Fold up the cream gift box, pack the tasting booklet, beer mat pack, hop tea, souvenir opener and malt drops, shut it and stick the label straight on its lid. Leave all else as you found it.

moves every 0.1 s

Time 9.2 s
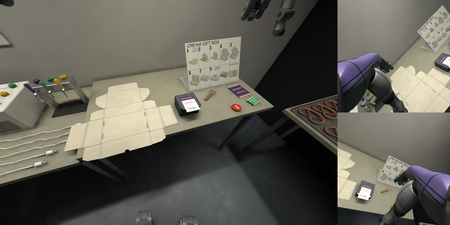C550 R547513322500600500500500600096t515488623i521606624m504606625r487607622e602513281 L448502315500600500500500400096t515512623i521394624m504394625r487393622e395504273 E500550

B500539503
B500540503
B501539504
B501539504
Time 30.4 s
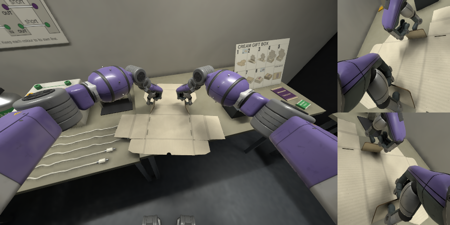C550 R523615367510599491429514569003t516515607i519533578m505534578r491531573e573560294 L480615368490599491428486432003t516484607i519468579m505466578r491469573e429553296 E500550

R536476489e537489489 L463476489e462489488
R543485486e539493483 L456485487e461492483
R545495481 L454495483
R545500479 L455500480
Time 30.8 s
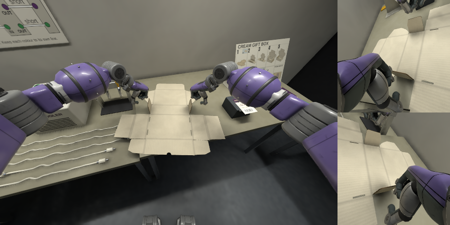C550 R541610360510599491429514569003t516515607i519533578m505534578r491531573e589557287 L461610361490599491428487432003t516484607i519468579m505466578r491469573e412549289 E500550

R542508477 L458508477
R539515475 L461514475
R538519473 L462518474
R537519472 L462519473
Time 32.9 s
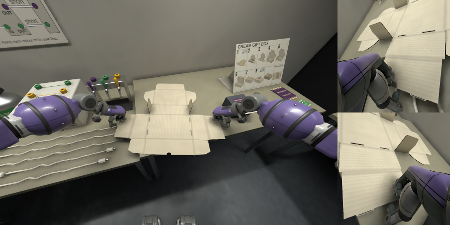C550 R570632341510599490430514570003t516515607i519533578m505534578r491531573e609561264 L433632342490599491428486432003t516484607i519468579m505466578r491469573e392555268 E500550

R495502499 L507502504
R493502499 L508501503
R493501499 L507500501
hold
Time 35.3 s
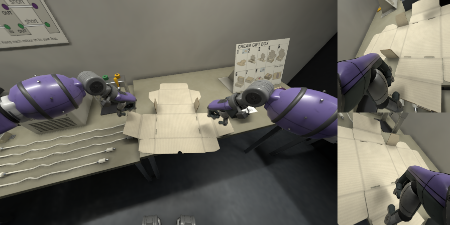C550 R553610328510599491430514570003t516515607i519533578m505534578r491531573e614553262 L455609341490599491428486432003t516484607i519468579m505466578r491469573e393548273 E500550

R465505462 L548501496
R465506463501502501500 L548502496
R465507466503504503500 L546503498
R465508473506507505500 L546505502
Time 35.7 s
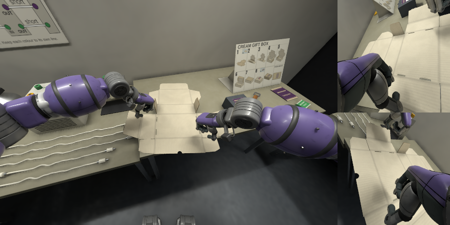C550 R537613313507600494433510573003t516515607i519533578m505534578r491531573e614557259 L475610340490599491428486432003t516484607i519468579m505466578r491469573e403551282 E500550

R466510480509510507500 L545508506
R467511483511511508500 L546509508e535507522
R469510484511511508500 L543510509500501499500
R468510484512512509500 L537515509498505496500
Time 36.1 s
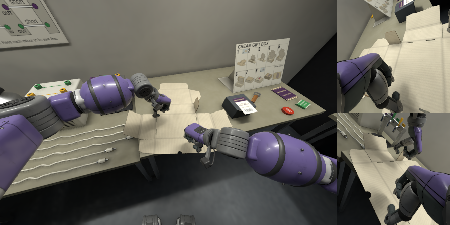C550 R522617305496599509446490584003t516515607i519533578m505534578r491531573e610569255 L495614344491599490426486434003t516484607i519468579m505466578r491469573e418554291 E500550

R468511485512512508500 L528520509496510493500
R467511484512512508500e473540480 L519523510496512492500
R469510485511511507500 L512521510496511492500
R482506491507507504500 L506513505498507495500
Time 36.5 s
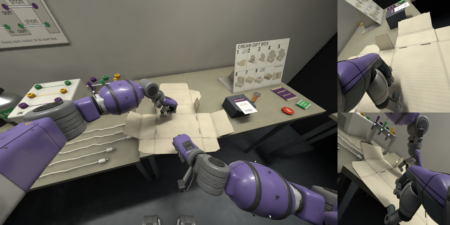C550 R508621299487596526463471588003t516515607i519533578m505534578r491531573e599586246 L503623347499599483415491448003t516484607i519468579m505466578r491469573e429560293 E500550

R494502497
L500500500500500499500
L500501500
hold
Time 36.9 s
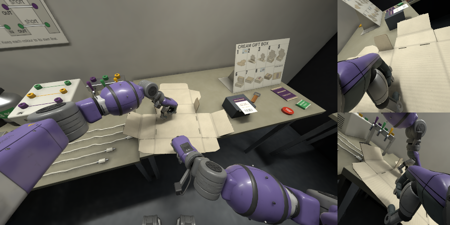C550 R508621299487595528464470588003t516515607i519533578m505534578r491531573e597588245 L503624347500599483415492448003t516484607i519468579m505466578r491469573e430561293 E500550

L502500501
L512501502500499500500
L523503503500497500500
L525509503500497500500
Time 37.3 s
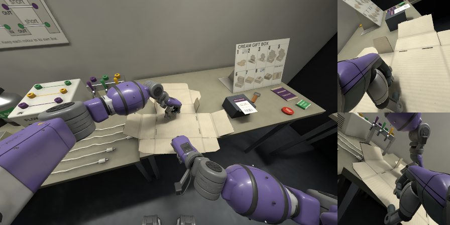C550 R508621299487595528464470588003t516515607i519533578m505534578r491531573e597588245 L510625348501599483416492446003t516484607i519468579m505466578r491469573e435562294 E500550

L518514503501498500500
L510516501
L502514500500499500500
L495508499500500500500
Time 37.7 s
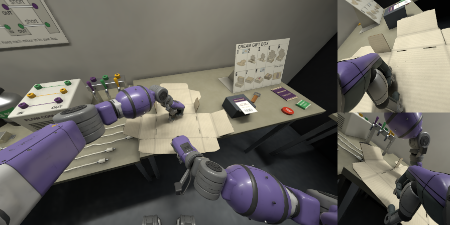C550 R508621300487595528464470588003t516515607i519533578m505534578r491531573e597588245 L513630349501599484417492445002t516484607i519468579m505466578r491469573e441565294 E500550

L489504499e491498499
L482504498500501500500
L478503497500502500500
L478503496500502500500
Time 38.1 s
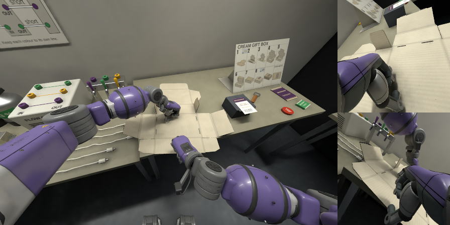C550 R508622300487595527464470588003t516515607i519533578m505534578r491531573e597588245 L506631348501599484416492446000t517482607i519468579m505466578r491469573e436564293 E500550

L481503496500502500500
L487503498
hold
hold
hold
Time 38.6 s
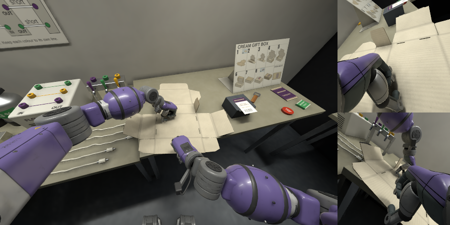C550 R508622300487595528464470588003t516515607i519533578m505534578r491531573e597588245 L503631348501599484415492447000t517482607i519468579m505466578r491469573e432564292 E500550

R511506502501498500500 L508500501500499500500
R523512504502496501500 L519497503500498500500
R529514504503495501500 L526494504500498500500
R527514504503496500500 L524493504500498500500
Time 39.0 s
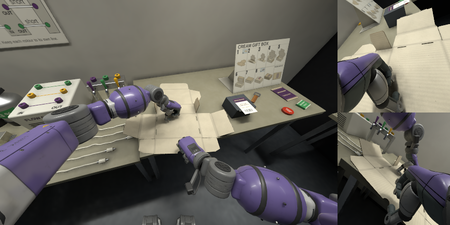C550 R516626301485594530460467586003t516515607i519533578m505534578r491531573e605581241 L509629349501599484416492446002t516484607i519468579m505466578r491469573e437564294 E500550

R516518504 L514501502
R505520506501499500500 L504509500
R500514511e496503506 L497514497
R500506516 L495514496
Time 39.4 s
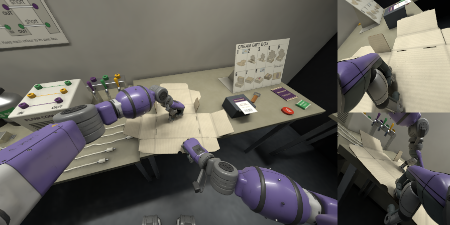C550 R520633304485594531458466584003t516515607i519533578m505534578r491531573e607580241 L513631349501599484417492445002t516484607i519468579m505466578r491469573e441565294 E500550

R499499514 L495515496
R499495509
R500490505
R501485504499501500500
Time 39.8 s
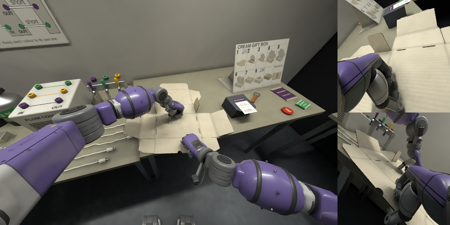C550 R520631308485594531458466584003t516515607i519533578m505534578r491531573e606579244 L513631349501599484417492445000t516482606i519468579m505466578r491469573e440565294 E500550

R501482507496502500500
R501481512492504500500
R501480516489506499500
R501480520487506499500
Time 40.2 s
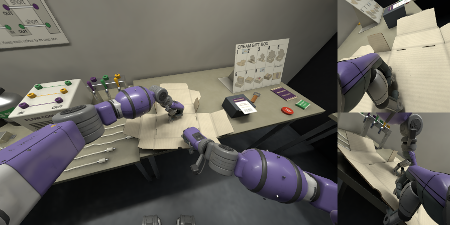C550 R520623311487597522463475590005t517513608i519533578m505534578r491531573e606577250 L512631349501599484417491445000t516482606i519468579m505466578r491469573e440565295 E500550

R501484523487506500500
R501488527486506500500
R501492530485506500500e489491531
R501497530485506501500e488492529
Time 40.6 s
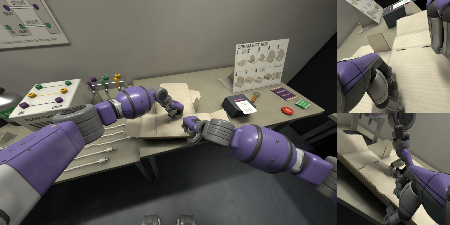C550 R521618320488599502472494596005t517514608i519533578m505534578r491531573e602574262 L513631349501599484417491445000t516482606i519468579m505466578r491469573e440565295 E500550

R501503529486506501500e486495524
R501507528488505502500
R501510525493503501500
R501512522
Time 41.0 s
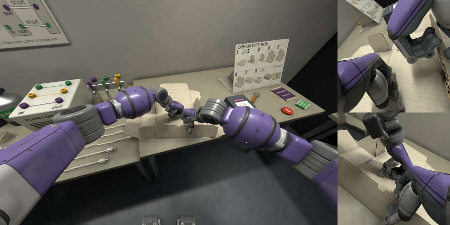C550 R521620331485598487478510597004t517514607i519533578m505534578r491531573e596573271 L513631349501599484417491445000t516482606i519468579m505466578r491469573e440565295 E500550

R500513517
R500512513500500500500
R501510509
R501510507
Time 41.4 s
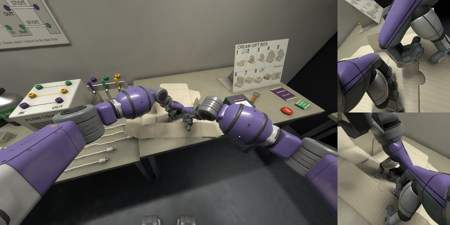C550 R521623335485598486478511597007t518512608i519533578m505534578r491531573e594574273 L512631349501599484417492445000t515481606i519468579m505466578r491469573e440565295 E500550

R500510506
R500509504
R500502498
R501495490
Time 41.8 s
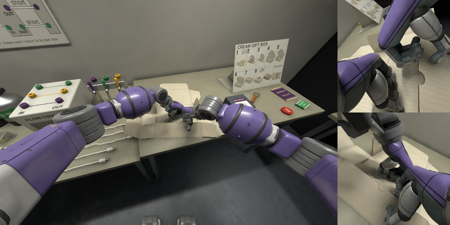C550 R521623334486598485478511597006t518513608i519533578m505534578r491531573e594573273 L513631349501599484417492445000t516481606i519468579m505466578r491469573e440565295 E500550

R501489483504499500500
R501487478507498499500
R500488474510496499500
R500489473511495498500 L497513498
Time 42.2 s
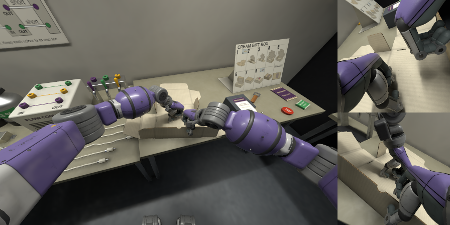C550 R521617325487599495475502597004t516515607i519533578m505534578r491531573e600573266 L513631349501599484417491445000t516482606i519468579m505466578r491469573e440565294 E500550

R504490481502497497500 L499504499
R509492490490500496500e505487508 L499495499500500500500
R517492491486500494500 L498488496501498500500
R524493484486499493500 L496484490502497501500e481490501
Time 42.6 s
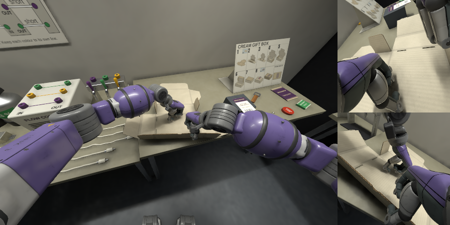C550 R526613317493599488473510596003t516515607i519533578m505534578r491531573e603568265 L512628348500599484418491444002t516484607i519468579m505466578r491469573e438564294 E500550

R530496477488498493500 L492491483502496502500
R533498474490496492500 L490498480502495503500
R534499473491496492500 L489503479501495504500
R535501473492498493500 L489504479501495504500
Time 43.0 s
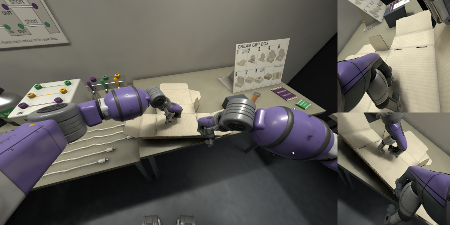C550 R540611306505596473471527592003t516515607i519533578m505534578r491531573e611561261 L508626340496599487422489438002t516484607i519468579m505466578r491469573e429562292 E500550

R534510478495504496500 L489503479502495503500
R533520483499509498500 L489503479502495503500
R530526488501513499500 L489504479501495504500
R525526491502514500500 L489504480501495504500
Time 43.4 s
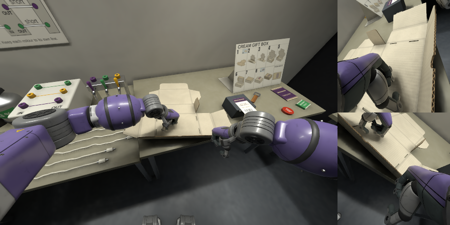C550 R554619298506595469483531594003t516515607i519533578m505534578r491531573e619555249 L503627331492599490428487432002t516484607i519468579m505466578r491469573e422563289 E500550

R515516496502509500500 L493507488501497502500e494502496
R505506499 L498512496500499501500
L500515500
L501515500
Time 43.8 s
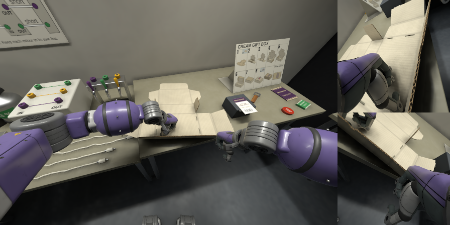C550 R558623297503596471491529595003t516515607i519533578m505534578r491531573e620554246 L501631328491599490431487429003t516485607i519468579m505466578r491469573e421565287 E500550

L499512499
hold
L499512500
hold
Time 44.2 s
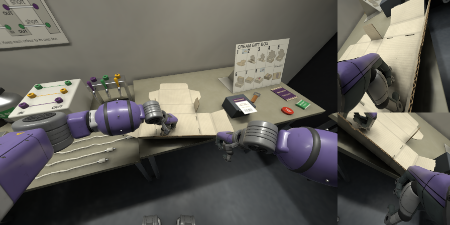C550 R558623297503596471491529595003t516515607i519533578m505534578r491531573e620554246 L501631328490599490431486429003t515484607i519468579m505466578r491469573e421565288 E500550

R500500501
hold
R500500502
R500501503
hold
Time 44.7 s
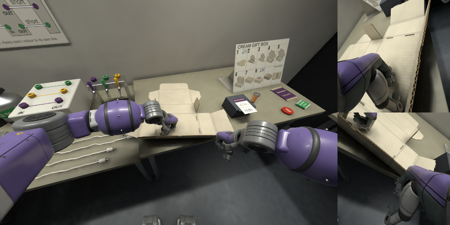C550 R558623298503596471491529595003t516515607i519533578m505534578r491531573e620555247 L501631328490599490431485429003t515484607i519468579m505466578r491469573e421565288 E500550

hold
hold
R501500515502507500500
R502499528504514500500
R500499534503515500500e489512517
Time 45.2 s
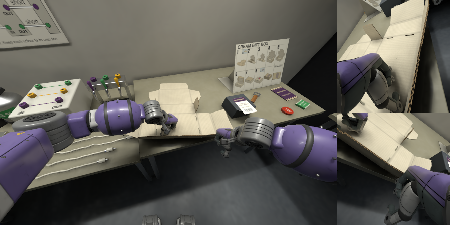C550 R558622304500596474501526596003t516515607i519533578m505534578r491531573e619557249 L501631328490599490431485429003t515484607i519468579m505466578r491469573e421565288 E500550

R495500533502514500500i501499501e486514521
R487500529503513500500
R481499523503511500500i501499502
R476498515501508499500i501500501
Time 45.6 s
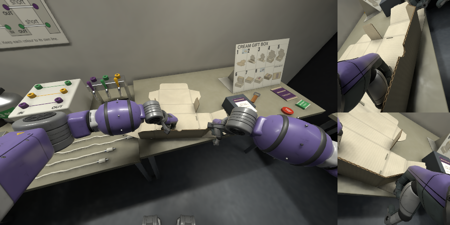C550 R553622316495597478519523595003t516515607i520532579m505534578r491531573e611564258 L501631328490599490431485429003t515484607i519468579m505466578r491469573e421565288 E500550

R475499508500505499500i500501500
R476501506501501500500i499502499
R477501507502497499500i498502498
R477500507505494499500i498502498
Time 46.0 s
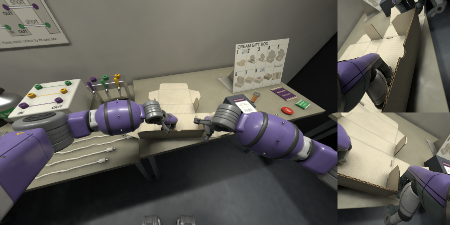C550 R544622319496598480523521595004t516515607i519533578m505534578r491531573e604570264 L501631329489599490431485429003t513485607i519468579m505466578r491469573e421565288 E500550

R474500507508492499500i499500499
R475500506510490498500i501498501
R475499505511488498500i503497504
R479499504510489498500i503499506e494503504
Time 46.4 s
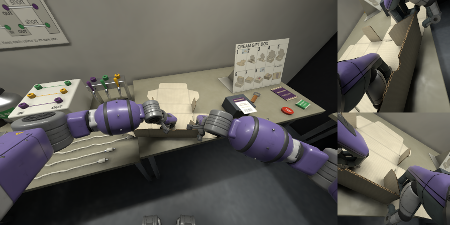C550 R536622322498600493510507599003t516515607i517532576m505534578r491531573e601572265 L500631329489599490431485429003t509485607i519468579m505466578r491469573e421564288 E500550

R483499502508492498500i504501508
R486500502507493498500i504504510
R487500501506493498500i504505509
R489501501505495498500
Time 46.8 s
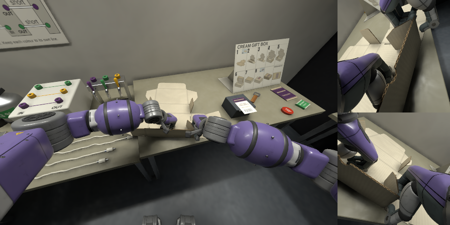C550 R532621323499600504499496600002t516515607i519531577m505534578r491531573e602572264 L500631329489599490431485429003t508484607i519468579m505466578r491469573e421565288 E500550

R492500501i503505508
R494491502496496498500i503505508
R494480503490492498500i502505508
R493467504490488497500i500504505
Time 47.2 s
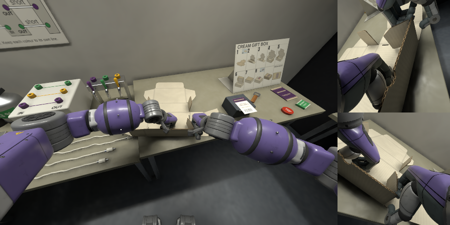C550 R532618323499600498491502600004t516515607i522535584m505534578r491531573e603569265 L500631329489599491431486429002t507483606i519468579m505466578r491469573e421564288 E500550

R492459505493485497500i498500499 L502511495
R491467509497484499500i497495489 L502501495
R501505500500501500500i497496490 L499501501500500500500
R504514498502508501500i500497496
